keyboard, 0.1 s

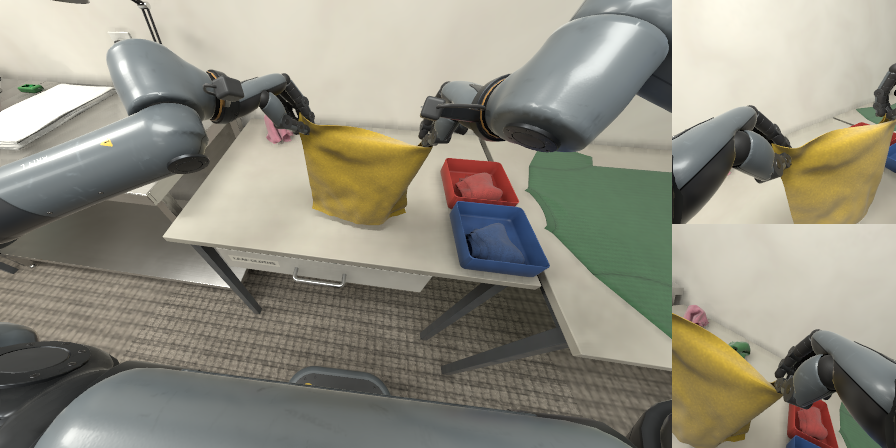R 162 222 361, -11 92 36, 17 -34 92, 0, tips 18 44 121, 25 59 124, 6 55 123, -14 43 56. L -58 223 401, 56 81 15, -25 35 -90, 0, tips 16 -46 121, 24 -56 125, 6 -56 124, -13 -51 121. Base. Head 6 52. Camera 1315, 0 79 62, 100 0 0

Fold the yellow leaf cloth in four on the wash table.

-
